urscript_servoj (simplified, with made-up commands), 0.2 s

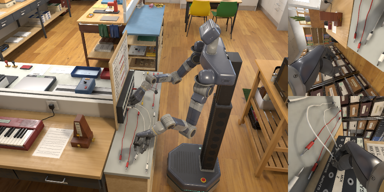R joints 16 36 -56 88 33 -52 -61, 571 43 104, 71 -1 -71, 2 100 0, 1, tips 15 34 124, 16 57 125, 7 43 72, -10 41 64, -21 39 58. L joints 55 29 -4 103 25 -80 -79, 446 563 189, 25 66 -71, -93 36 1, 13, tips 16 -27 124, 16 -66 125, 7 -43 74, -9 -40 66, -22 -39 60. Torso joints 664. Base. Camera 316 1390 1222, 9 -79 -61, -99 -11 -1
right: servoj([0.2869, 0.6307, -0.9846, 1.5364, 0.5694, -0.8993, -1.0585])
right: rq_move(253)
right: set_thumb([0.015, 0.034, 0.124])
right: set_index([0.016, 0.057, 0.125])
right: set_middle([0.007, 0.043, 0.072])
right: set_ring([-0.010, 0.041, 0.064])
right: set_little([-0.021, 0.039, 0.058])
left: servoj([0.9644, 0.5101, -0.0769, 1.7938, 0.4420, -1.4046, -1.3849])
left: rq_move(222)
left: set_thumb([0.016, -0.027, 0.124])
left: set_index([0.016, -0.066, 0.125])
left: set_middle([0.007, -0.043, 0.074])
left: set_ring([-0.009, -0.040, 0.066])
left: set_little([-0.022, -0.039, 0.060])
set_torso([0.664])
set_base([0.000, 0.000, 0.0000])

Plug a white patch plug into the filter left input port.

right: servoj([0.2872, 0.6300, -0.9849, 1.5385, 0.5682, -0.9008, -1.0576])
right: rq_move(255)
right: set_thumb([0.019, 0.065, 0.110])
right: set_index([0.021, 0.031, 0.111])
right: set_middle([0.007, 0.043, 0.070])
right: set_ring([-0.010, 0.041, 0.061])
right: set_little([-0.020, 0.039, 0.056])
left: set_index([0.015, -0.066, 0.125])
left: set_middle([0.007, -0.044, 0.074])
left: set_little([-0.021, -0.039, 0.060])
set_base([0.000, 0.000, -0.0001])
